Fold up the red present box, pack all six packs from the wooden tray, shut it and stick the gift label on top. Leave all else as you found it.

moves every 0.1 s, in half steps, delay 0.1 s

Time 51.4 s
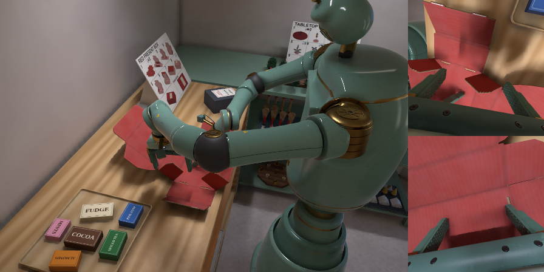C535 R505698501453588513528500596109e562643559 L483675458522597499406522527110e509607399

L499490501
hold
hold
L502516513500500503500
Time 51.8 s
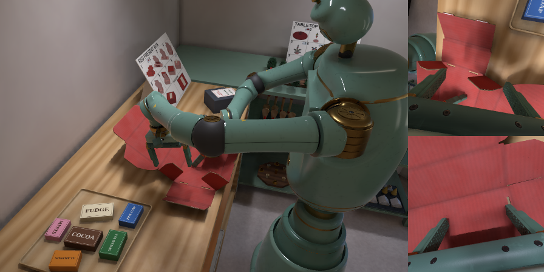C535 R505698501454588513528500596109e562643559 L483673458524597494407525526110e509606403

L506532525500500506500
L507538530501500507500
L507534527501500507500e502512516
L520512511
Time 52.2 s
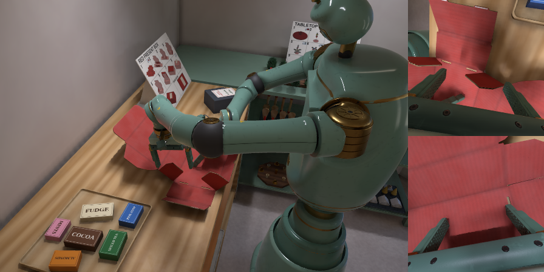C535 R505698501454588513528500596109e562643559 L485681464520598494406521527110e509609407

L531488497501500499500
L537482488501500501500
L541490487501500507500
L544496487
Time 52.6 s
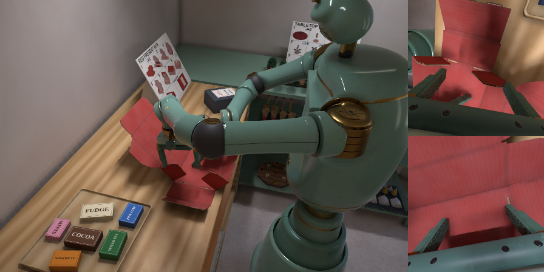C535 R505698501454588513528500596109e562643559 L492678462517598495405518527110e509606400

L547500487
L548504485499500493500
L548508485497500486500
L541510487497500489500
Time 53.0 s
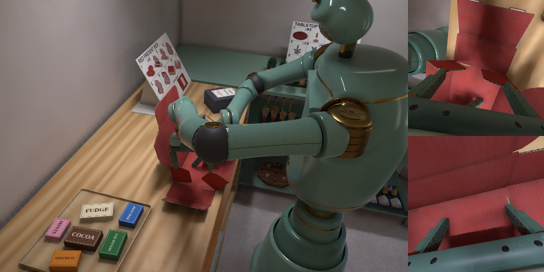C535 R505698501454588513528500596109e562643559 L502678459520598495406520527110e509605395

L531512491
L518512496501500504500
L510516498503500511500
L500514500
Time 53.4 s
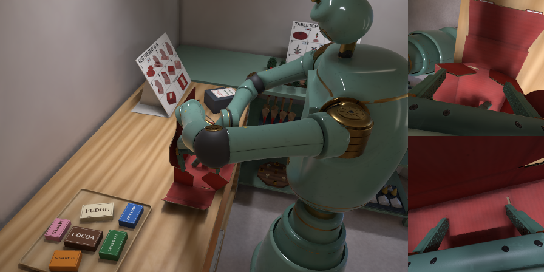C535 R505698501454588513528500596109e562643559 L506680459513599497405514527110e510606392

L492510500500500500487
L487510502
L486512503499500499484
L484512504500500500500
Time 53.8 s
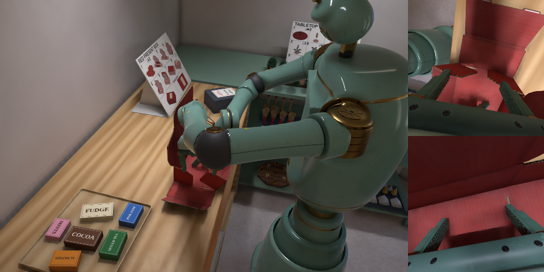C535 R505698501453588513528500596109e562643559 L504681459513599497405514526082e510606393

L487512504500502503487
L486514503501502507500
L489512503502500510489
L487516502504500513500
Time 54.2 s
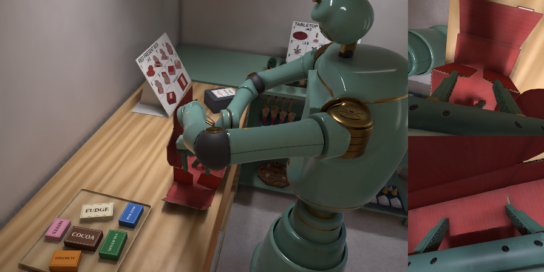C535 R505698501453587513528500596109e562643559 L502682459509600498404509527055e510607393

L489512503506500517489
hold
R507514501503498494481 L497508500501500504500
R517484500498504490500
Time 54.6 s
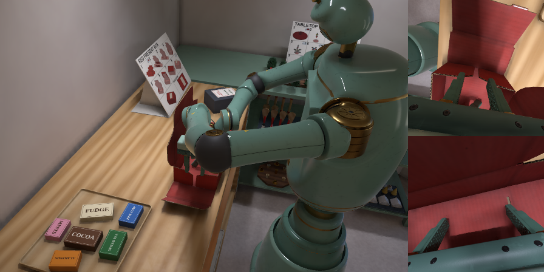C535 R505698501454588513528500596101e562643559 L501682460500600501404500527043e510607391

R528448503491512486500
R534420505481524487500
R540420511473538488460
R541432518466554489460
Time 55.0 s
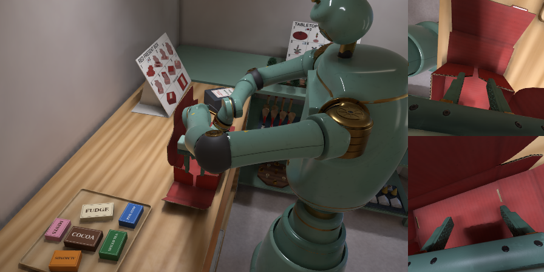C535 R512685502464593508544509589061e561638564 L501682460500600501404500527043e510607391

R543446525462566491460
R546454528460572492460
R550460529462574493473
R558472535466576492500
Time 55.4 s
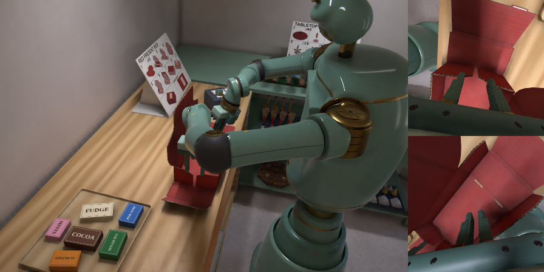C535 R522674508470595498582527551002e567633575 L501682460500600501404500527043e510607391

R571488539469576489500
R584502543472578486500
R588516544476576485500
R574538539481564487500
